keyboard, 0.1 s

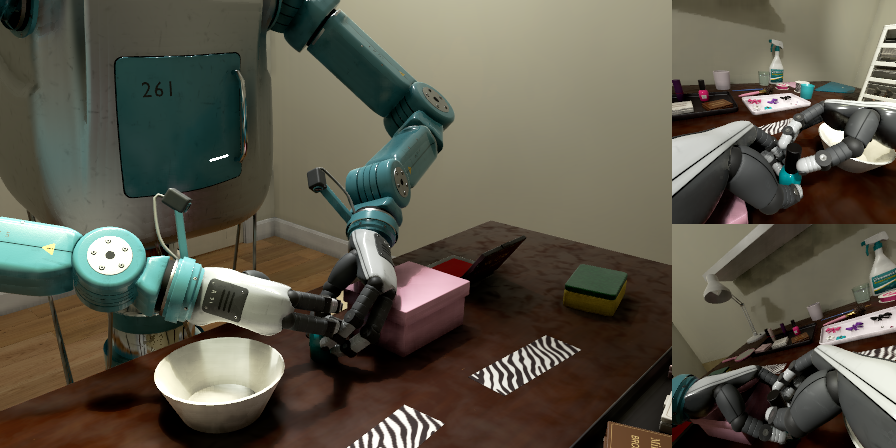R -17 303 638, 64 41 65, 71 0 -70, 19, tips 16 29 124, 23 64 126, 5 63 125. L -10 339 644, -59 70 -39, -55 0 84, 22, tips 15 -28 124, 22 -65 126, 5 -66 125. Camera 367, 0 31 95, 100 -1 0

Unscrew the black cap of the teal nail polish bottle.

R> z15 index -1 0 0 middle -1 0 0 L> x15 thumb 0 2 1
